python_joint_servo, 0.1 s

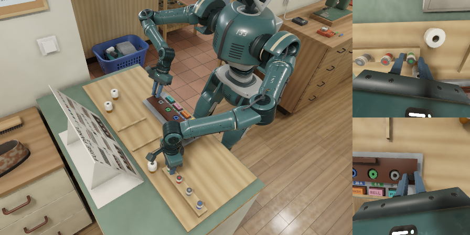R joints 71 49 -91 127 -129 76 67, 407 -143 60, 36 9 -93, 26 -97 0, 18. L joints 85 30 -100 59 -87 77 15, 592 239 55, 0 0 -100, -25 -97 0, 37. Torso joints 430. Base. Camera 910 639 873, -44 -53 -73, -80 59 5
right.servo_j([1.237, 0.863, -1.583, 2.215, -2.251, 1.329, 1.165])
right.gripper.move(0.018)
left.servo_j([1.485, 0.518, -1.743, 1.029, -1.520, 1.348, 0.256])
left.gripper.move(0.037)
torso.move(0.430)
base.move(0.000, 0.000, 0.000)

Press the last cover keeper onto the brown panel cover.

right.servo_j([1.228, 0.858, -1.592, 2.199, -2.250, 1.319, 1.157])
right.gripper.move(0.000)
left.servo_j([1.483, 0.512, -1.742, 1.016, -1.519, 1.349, 0.249])
torso.move(0.429)
